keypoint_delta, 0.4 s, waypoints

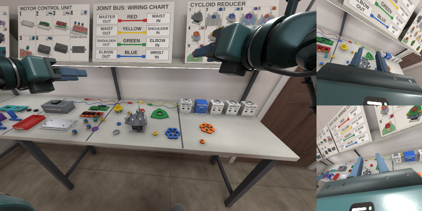R 127 36 315, -30 19 94, 93 27 24, 38. L -262 99 343, 37 29 88, 90 -34 -26, 38. Base. Camera 436, 0 53 85, 100 0 0

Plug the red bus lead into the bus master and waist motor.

R491556497587539524585548472 L604537523416550521414551469
